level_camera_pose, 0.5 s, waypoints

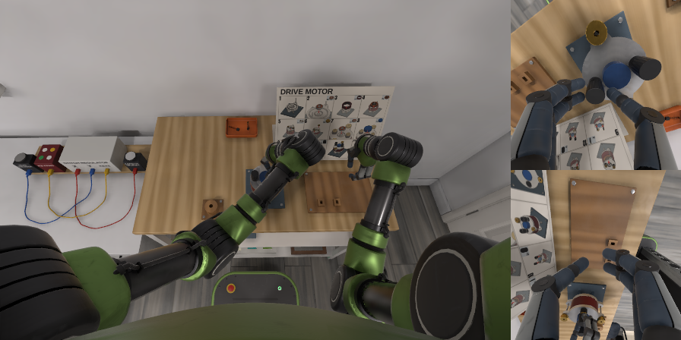R 322 715 380, 0 100 0, 22 0 -98, 20, tips 0 -19 145, 12 18 147, -12 18 146. L 72 761 389, -1 100 1, -84 -1 54, 31, tips 0 24 146, 12 -24 146, -12 -23 146. Base. Head 0 62. Camera 1755, 0 88 47, 100 0 0
R580679345500600500522500402020t500500500i500500500m500500500 L518690347499600501416499554031t500500500i500500500m500500500 B500500500 E500500

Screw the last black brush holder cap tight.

R581679345500600500522500402020t500499500 L518690347499600501416499554016t500494500i500508500m500507500
